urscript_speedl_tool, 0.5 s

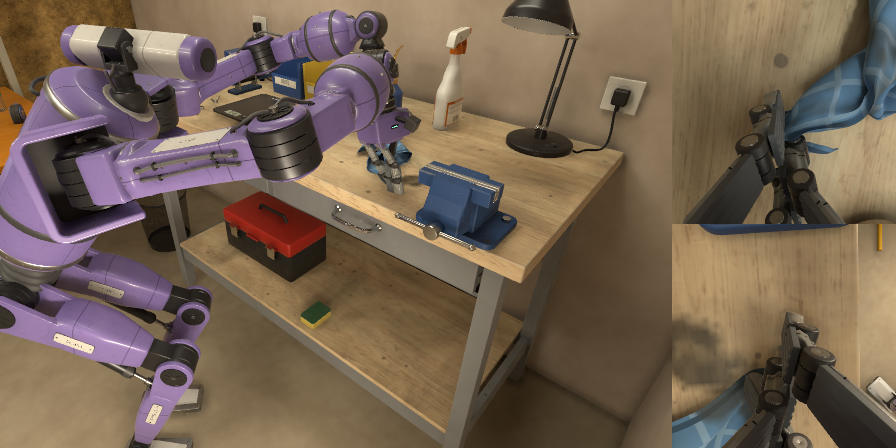R 123 481 888, 18 97 -16, -84 7 -54, 0. L 119 454 1202, 11 97 -24, -34 -19 -92, 0. Camera 1397, 0 55 84, 100 0 0

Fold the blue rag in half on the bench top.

speedl(in_tool([0.000, 0.000, 0.000, 0.00, 0.00, 0.00]), a=5) # right
rq_move(254) # right
speedl(in_tool([-0.001, 0.001, 0.000, 0.00, 0.00, 0.00]), a=5) # left
rq_move(127) # left
